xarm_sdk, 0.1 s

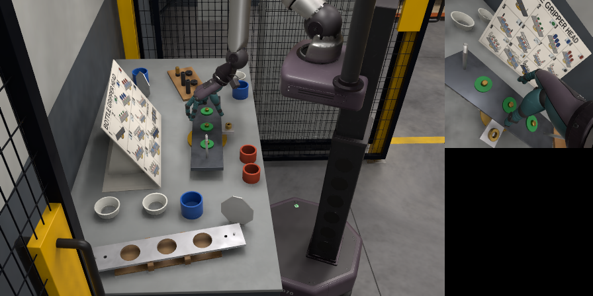R 404 141 128, 0 0 -100, 85 53 0, 96, tips 15 -10 124, 24 99 126, 6 102 125, -10 40 66, -21 39 59. Base. Camera -118 1324 1033, 28 -72 -63, -93 -36 0
arm.set_servo_cartesian([404.4, 141.0, 127.8, -179.9, 0.1, 122.1])
arm.set_gripper_position(848)
arm.move_thumb(15.0, -10.0, 123.6)
arm.move_index(23.6, 99.5, 126.3)
arm.move_middle(6.1, 102.0, 125.5)
arm.move_ring(-9.7, 40.1, 65.7)
arm.move_little(-21.4, 39.3, 59.4)
base.move(0.0, 0.0, 0.0)

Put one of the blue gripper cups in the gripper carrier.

arm.set_servo_cartesian([400.6, 149.6, 144.1, -179.8, 0.0, 123.1])
arm.set_gripper_position(772)
arm.move_thumb(15.2, -4.4, 124.2)
arm.move_index(23.8, 99.8, 124.9)
arm.move_middle(6.1, 99.0, 125.5)
arm.move_ring(-9.7, 40.1, 65.6)
arm.move_little(-21.2, 39.4, 59.4)
